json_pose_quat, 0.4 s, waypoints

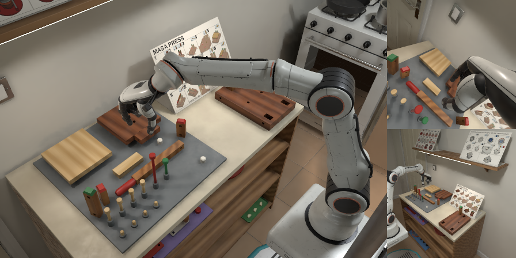R 675 293 243, 0 -1 -100, 96 27 -1, 39, tips 21 25 176, 21 108 178, 9 62 105, -14 57 94, -30 56 85. Base. Camera -51 762 1070, 50 -50 -71, -70 -71 1
{"arm": {"position": [0.675, 0.293, 0.243], "rotation": [0.003, 0.604, 0.797, -0.007], "gripper": 0.039, "thumb": [0.021, 0.025, 0.176], "index": [0.021, 0.108, 0.178], "middle": [0.009, 0.062, 0.105], "ring": [-0.014, 0.057, 0.094], "little": [-0.030, 0.056, 0.085]}, "base": [0.000, 0.000, 0.000]}

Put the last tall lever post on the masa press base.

{"arm": {"position": [0.660, 0.455, 0.229], "rotation": [0.001, 0.571, 0.821, -0.004], "thumb": [0.022, 0.024, 0.176], "ring": [-0.014, 0.056, 0.093], "little": [-0.030, 0.056, 0.084]}}
